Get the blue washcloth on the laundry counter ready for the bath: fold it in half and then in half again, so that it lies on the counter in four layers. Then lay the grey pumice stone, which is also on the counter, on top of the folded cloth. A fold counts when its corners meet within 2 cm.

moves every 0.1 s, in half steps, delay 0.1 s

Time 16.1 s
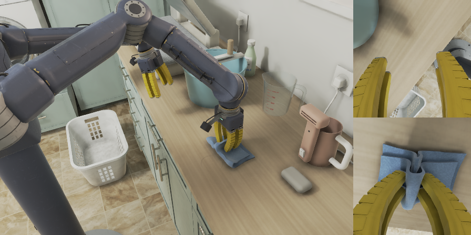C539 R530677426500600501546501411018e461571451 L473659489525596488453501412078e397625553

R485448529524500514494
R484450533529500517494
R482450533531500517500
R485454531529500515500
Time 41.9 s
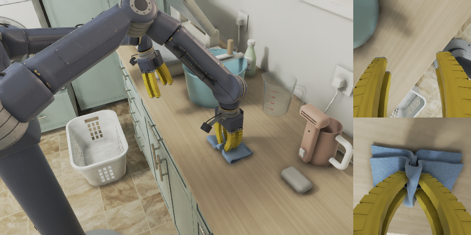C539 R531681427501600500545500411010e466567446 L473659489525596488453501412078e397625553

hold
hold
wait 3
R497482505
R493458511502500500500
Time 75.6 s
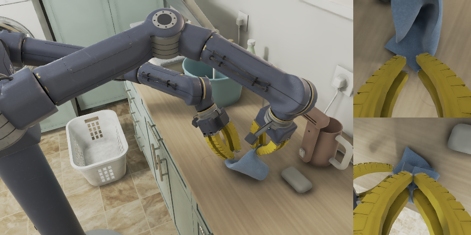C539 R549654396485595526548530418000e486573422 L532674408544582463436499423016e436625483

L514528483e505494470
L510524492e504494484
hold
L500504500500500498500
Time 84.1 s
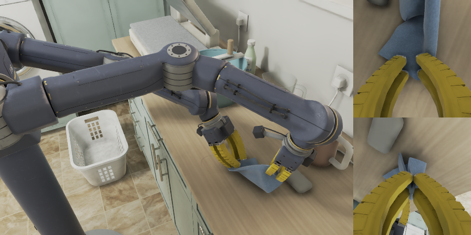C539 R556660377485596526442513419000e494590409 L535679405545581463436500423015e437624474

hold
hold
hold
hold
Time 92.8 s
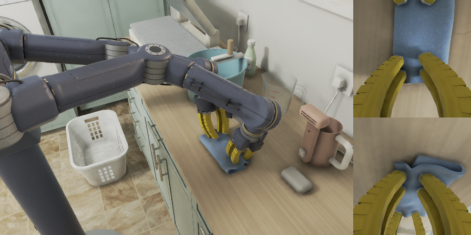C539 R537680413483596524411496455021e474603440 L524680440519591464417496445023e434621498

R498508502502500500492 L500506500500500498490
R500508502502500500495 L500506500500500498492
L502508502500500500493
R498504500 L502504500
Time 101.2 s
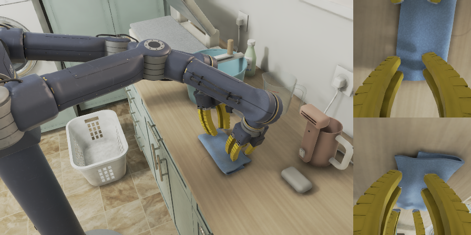C539 R537674413483596524412497452035e474600441 L524674441520591465418496443034e435618499

R522478484501450488500 L501474523497462503500
R522484483501444486500 L501482525497452503500
R522490484502440484500 L501488525497450503500
R521492490502440482500e505478495 L503488521497450503500
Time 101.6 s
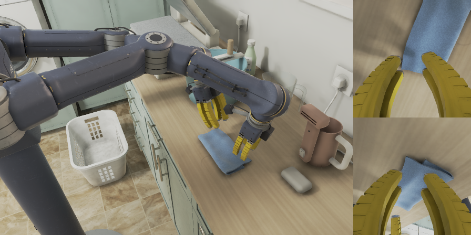C539 R541669410484597519433504426035e477593438 L524669445527591470435494424034e433614507

R518494492500442484500 L506492518498448502500
R515496497500442484500 L505496513498448502500
R511500505502442484500 L508498510497450503500
R508502508502442484500 L509500506497448503500e509476486
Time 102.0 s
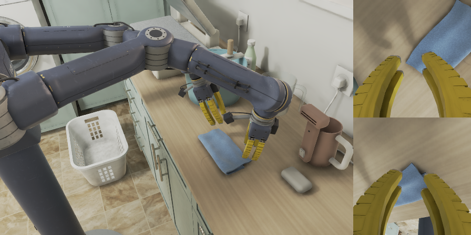C539 R546668408489598514473511404035e477590438 L525667449536591480470492405034e433610510

R508502510500442484500 L512502503497448503500e511476478
R508504512500442484500 L512502501497450503500
R508506512502440484500e490484510 L510504500498448502500
R506504512502446484500e492482508 L510504500500452502500
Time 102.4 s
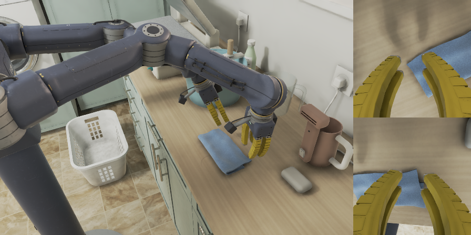C539 R548669410496599511525512404035e475588440 L528668450539592494513488402034e435605505

R505500507500468490500 L506502501500470502500
hold
R500500500500498500500
hold
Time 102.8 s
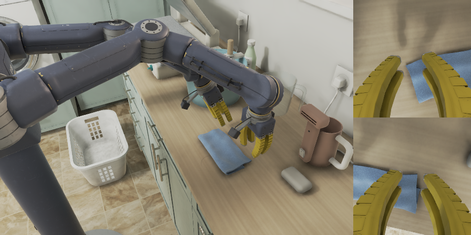C539 R548669412500599511545510411035e474585441 L529668450539592501531488406034e437604500

hold
hold
Re503480495
R500502498e509460486
Re510450482
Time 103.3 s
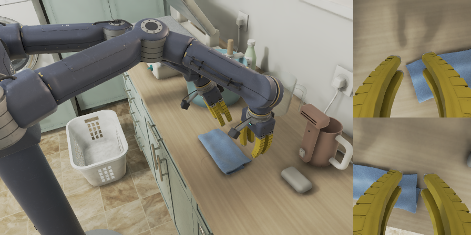C539 R548669412500599511545510411035e474584440 L529668450539592501531488406034e437604501

Re511452480
Re511452478
Re512454476
R494510507497498497500e500472492
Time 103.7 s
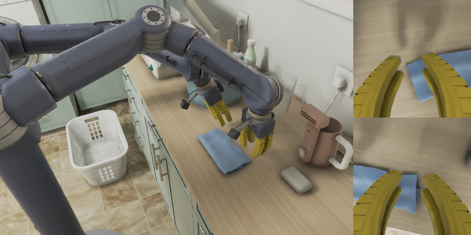C539 R548670411500599512545510411035e477573436 L529668450539592501531488406034e437604501

R484534523489496493500e479508528
R481548531485494493500e469534546
R484546523489496495500e476536535
R491536510495498497500e490526516
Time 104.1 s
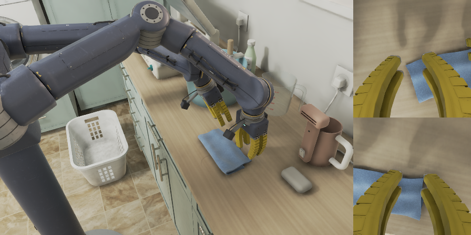C539 R546674415503600507547505412035e474573439 L529668450539592501531488406034e437604501

R495528503e500514502
R500518502e505504495
R500510500e505502495
Re502504498
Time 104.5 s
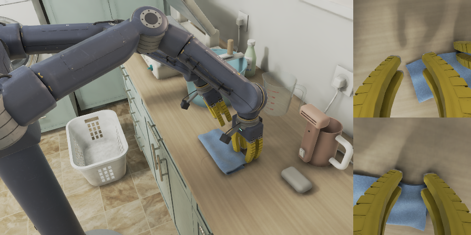C539 R545681417504600503549500413035e473576441 L529668450539592501531488406034e437604501

hold
hold
R496508507500500500490e498500502
R493506513498500500490e497494503
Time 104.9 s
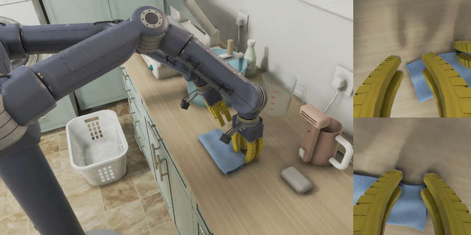C539 R545681417504600503549500413035e474576440 L529668450539592501531488406034e437604501

R492506517500500500490e495490503
R490506518500500500490e495492503
R493506513500500500490
R496506507500500500490
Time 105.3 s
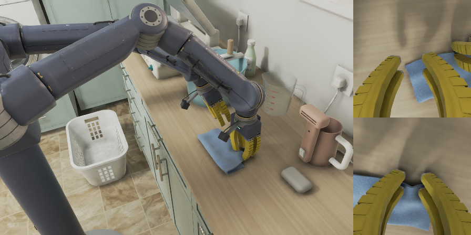C539 R543681419504600502549500413025e473574441 L529668450539592501531488406034e437604501

R498506502500500500490
R500506500500500498490
R500506500500500498491
R500506500500500500491
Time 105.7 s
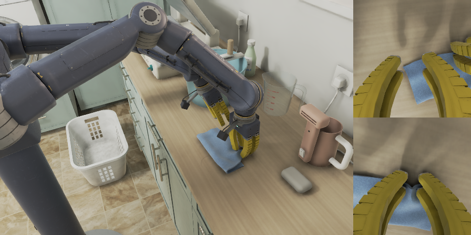C539 R543682421504600503549500413017e473574441 L529668450539592501531488406034e437604501

R500506498500500500494
R500504498
R498494498502500500500
R498484498505500503500e503490497
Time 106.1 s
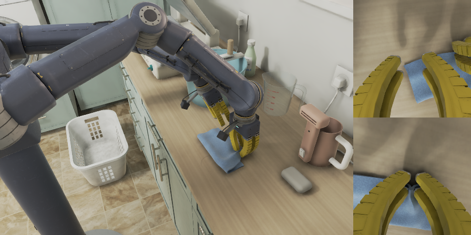C539 R543682421504600503549500413008e473574441 L529668450539592501531488406034e437604501

R498484498517500508500e518486475
R498490500526500514500e534490459
R498494500529500517500e540498452
R498496500531500515500e538506451
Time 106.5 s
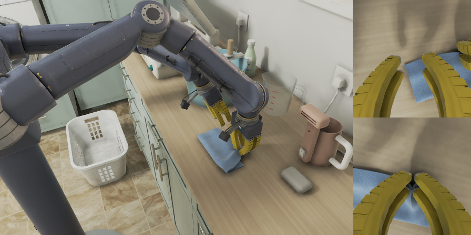C539 R542679420498599514548513413004e476572436 L529668450539592501531488406034e437604501

R498496500533500516500e538512451
R498496498531500515500e535516453
R498496500518500510500
hold
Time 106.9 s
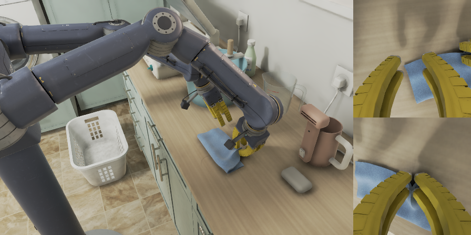C539 R542678420487592536545538419004e484574426 L529668450539592501531488406034e437604501

R500500500502500500500
hold
hold
R500500502 L512522494506488510500
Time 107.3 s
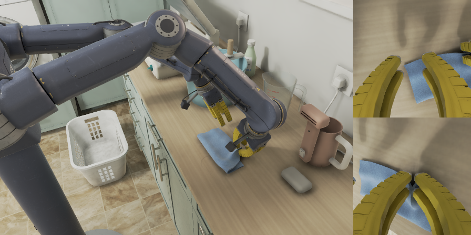C539 R542678420486591539545541420004e485574424 L529668450539592501531488406034e437604501

L522546486512476519500
L519550480513478517500
L510538490508486508500
L507530497505492503500
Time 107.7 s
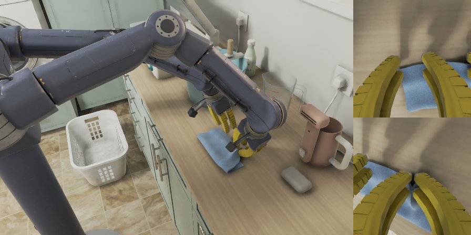C539 R542678420486591539544541420004e485574424 L532674448529595510542496409034e440607482

L504526499
L500518498
hold
L500506500
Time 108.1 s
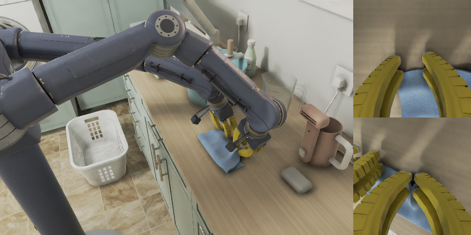C539 R542678420486591539545541420004e485574424 L533680447526595514546500411034e440610475

L500506500500500500500
L500506500500500500465
R499500504
R495500511e490508516
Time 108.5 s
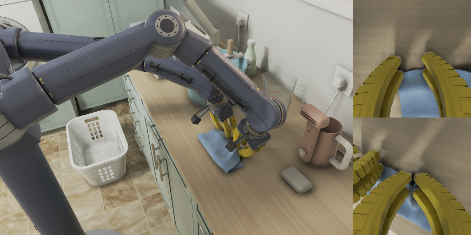C539 R542678420486591539545541420004e485574424 L533680447526595514546500411034e440610475

R493500515e486512524
R490502516e486512524
R493500513e487510520
R496500507e491512514 L500504502
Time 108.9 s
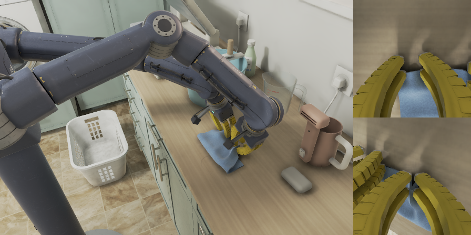C539 R540678423486591539545541420004e483576429 L533681447526596514546500411017e440610475

R500500502e496508509
hold
hold
L500504500
